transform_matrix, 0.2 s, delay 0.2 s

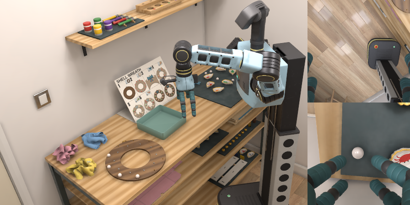R -245 -663 63, -9 -11 -99, 75 -66 0, 30, tips 19 -23 131, 19 23 131, -19 23 131, -19 -23 131. L 450 356 525, 0 0 -100, 0 -100 0, 112, tips 19 66 131, 19 -66 131, -19 -66 131, -19 66 131. Base. Camera 599 1471 1242, -2 -85 -53, -99 9 -10
right matrix: 0.655 0.750 -0.091 -0.245 0.742 -0.661 -0.109 -0.663 -0.142 0.004 -0.990 0.063; gripper: 0.030; thumb: 0.019 -0.023 0.131; index: 0.019 0.023 0.131; middle: -0.019 0.023 0.131; ring: -0.019 -0.023 0.131
left matrix: 1.000 0.000 -0.001 0.450 0.000 -1.000 -0.001 0.356 -0.001 0.001 -1.000 0.525; gripper: 0.112; thumb: 0.019 0.066 0.131; index: 0.019 -0.066 0.131; middle: -0.019 -0.066 0.131; ring: -0.019 0.066 0.131
base: 0.000 0.000 0.000

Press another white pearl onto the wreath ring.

right matrix: 0.654 0.750 -0.096 -0.251 0.744 -0.661 -0.101 -0.670 -0.140 -0.005 -0.990 0.028; thumb: 0.019 -0.024 0.131; index: 0.019 0.024 0.131
